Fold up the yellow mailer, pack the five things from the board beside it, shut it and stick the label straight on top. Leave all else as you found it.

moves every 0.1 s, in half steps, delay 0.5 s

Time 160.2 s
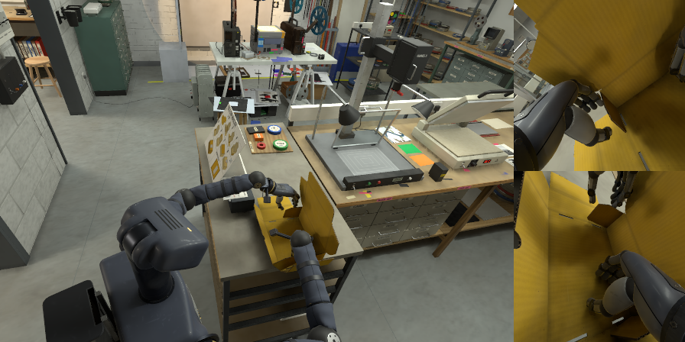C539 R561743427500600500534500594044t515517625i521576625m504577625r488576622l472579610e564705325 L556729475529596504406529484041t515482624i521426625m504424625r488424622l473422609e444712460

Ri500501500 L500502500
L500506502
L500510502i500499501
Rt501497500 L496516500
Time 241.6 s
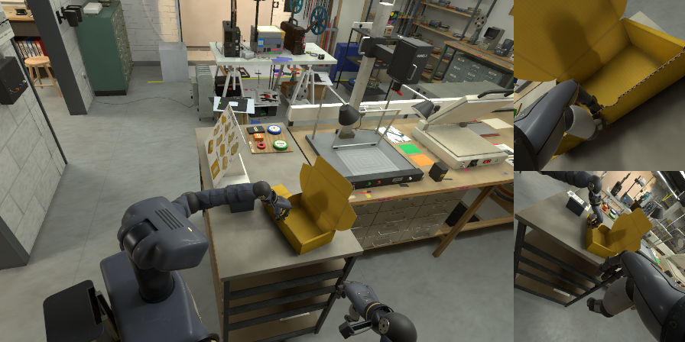C539 R580696348497598517485482597043t515518624i521576626m504576626r487577622l473579609e563685249 L549735461501600499410500457000t515465623i521454624m507453625r488454621l472451609e452714457

L532500479500484498500
L529500477500484498500t506462480m503507496
L529500475500484500500
L529500473500484500500
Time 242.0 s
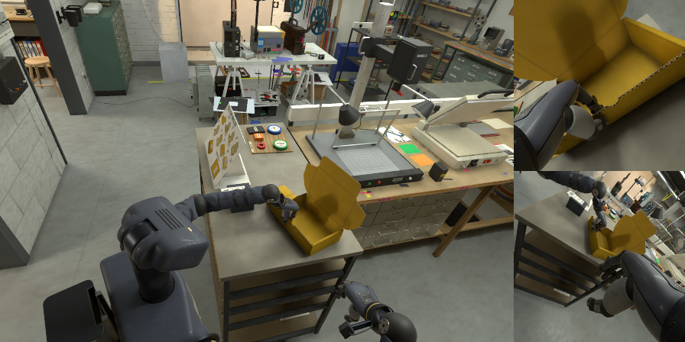C539 R580696348497598517485482597043t515518624i521576626m504576626r487577622l473579609e563685249 L557735458500600500413500450000t515465623i521454624m507453625r488453621l472451609e461714454

L527500473502484500500m499509494
L525500471502484500500
L523502471500482500500
L521502469500482500500i497527482m502507496
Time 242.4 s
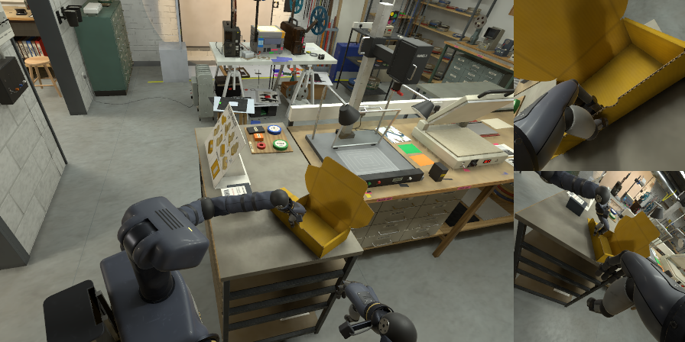C539 R580696348497598517485482597043t515518624i521576626m504576626r487577622l473579609e563685249 L564735454501600499420500441000t515465624i521454624m505453625r488453621l472451609e469714450

L519502470500480500500
L519502468500480500500
L517502468500480500500e531490475
L515502468500480500500
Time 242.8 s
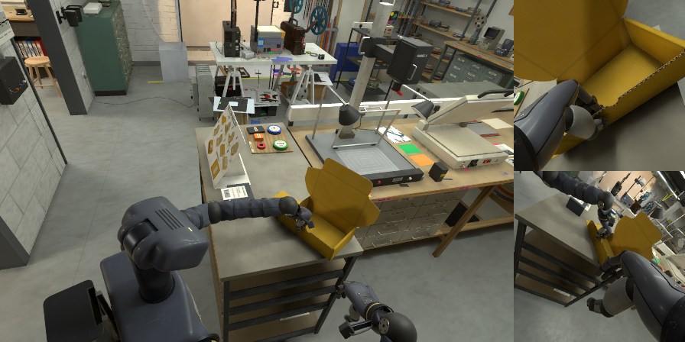C539 R580696348497598517485482597043t515518624i521576626m504576626r487577622l473579609e563685249 L569735448501600500428501431000t515465624i521454624m503454624r488454621l472451609e477713444

L513502470500480500500
L513502470500482500500
L511500474500486500500
L508500480500488502500
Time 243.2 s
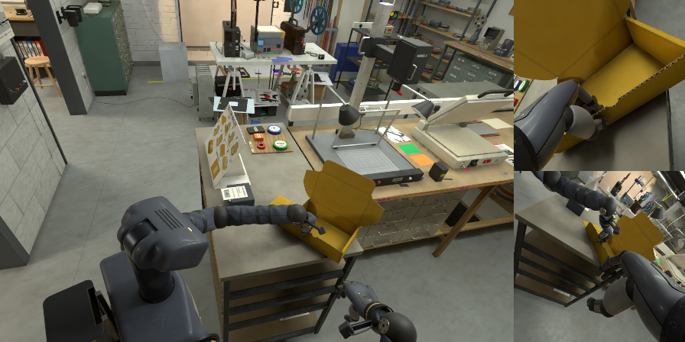C539 R580696348497598517485482597043t515518624i521576626m504576626r487577622l473579609e563684249 L574735441501600500439501421000t515465624i521454624m502453624r488453622l472451609e483712439

L504500488500492500500
L502500496500496500500
hold
L500500500
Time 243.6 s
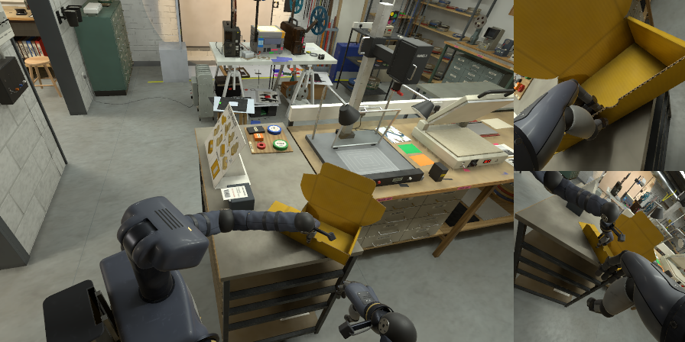C539 R580696348497598517485482597043t515518624i521576626m504576626r487577622l473579609e563684249 L577735434501600500451501413000t515465624i521454624m502453624r487453622l472451609e489711433

Lt505462480m503509495
L500500498500498500500
L500500496500494500500
L498500492500488500500
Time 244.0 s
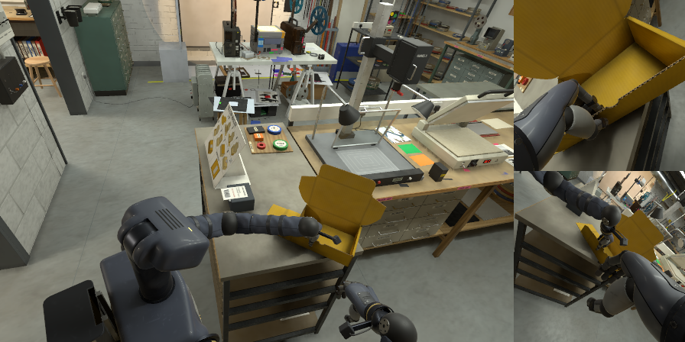C539 R580696348497598517485482597043t515518624i521576626m504576626r487577622l473579609e563684249 L577735433501600500454501411000t515465624i521454624m502453624r487453622l472451609e491711431

L496500488500484500500
L496500484500480500500
L492500484500478500500
L488500482498478500500
L484500482500478500500
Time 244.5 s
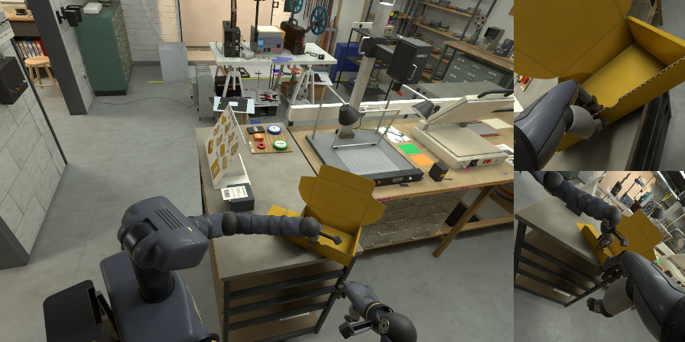C539 R580696348497598517485482597043t515518624i521576626m504576626r487577622l473579609e563684249 L577735432501600501457501410000t515465624i521454624m502453625r487453622l472451609e492711430

L478500485500480500500
L476498483500482500500e498490510
L472496485500484500500e497454540
L466498489500486500500e491434554
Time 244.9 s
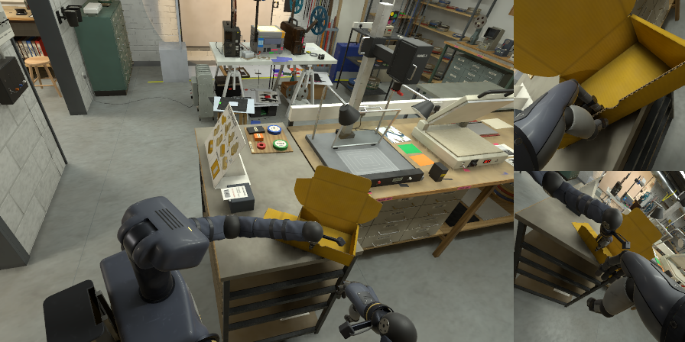C539 R581696348497598517485482597043t515518624i521576626m504576626r487577622l473579609e563684249 L576735429501600500471501404000t515466624i521455624m502453625r487452622l472451610e494711426

L460500493498488502500e487434550
L458500491498490502500e487444540
L458498491498492500500e485452536
L456498493498492500500i497526484m503510494r501504498e485458532
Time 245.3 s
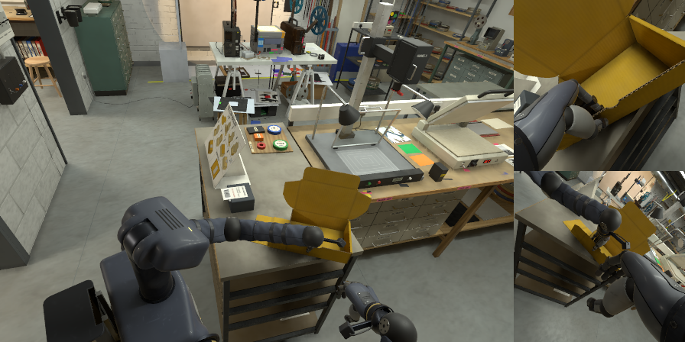C539 R581696348497598517485482597043t515518624i521576626m504576626r487577622l473579609e563685249 L571735424501600501486501401000t515466624i521455624m502453625r487452622l472451610e494708429

L456498495e483464528
L456500495500496502500e483470524
L454500493500494502500e485472522
Re500500500 L452500491e483474522
